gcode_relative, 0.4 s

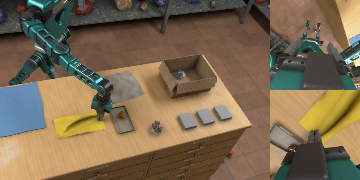R 616 -443 15, 1 -11 -99, -97 -22 1, 6. L 282 -21 317, 0 0 -100, 0 -100 0, 94. Camera 1009 -1305 1319, -18 64 -74, 90 42 14

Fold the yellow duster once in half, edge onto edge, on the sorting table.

T1 G91 G1 X-3.1 Y-0.9 Z0.0 A-0.1 B-0.1 C0.1 S1.0
T2 G91 G1 X0.0 Y0.1 Z0.0
